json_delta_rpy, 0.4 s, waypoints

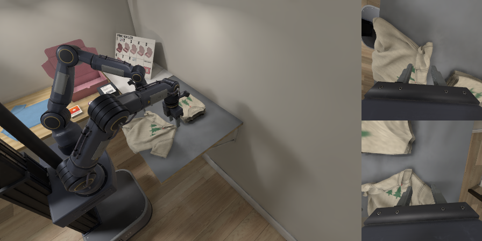R 543 -189 917, 0 0 -100, 2 -100 0, 50. L 501 32 905, 0 0 -100, 97 23 0, 49. Base. Camera 225 -729 1582, 38 57 -73, 79 -61 -7

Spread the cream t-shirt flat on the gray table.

{"right": {"position": {"x": -10.1, "y": -3.7, "z": -4.3}, "rotation": {"roll": 0.1, "pitch": 0.1, "yaw": 17.1}, "grip": 0.50}, "left": {"position": {"x": -0.6, "y": -9.5, "z": -1.1}, "rotation": {"roll": -0.1, "pitch": 0.2, "yaw": 1.4}, "grip": 0.49}, "base": {"forward": 0.1, "left": 0.1, "turn_left": 0.0}}
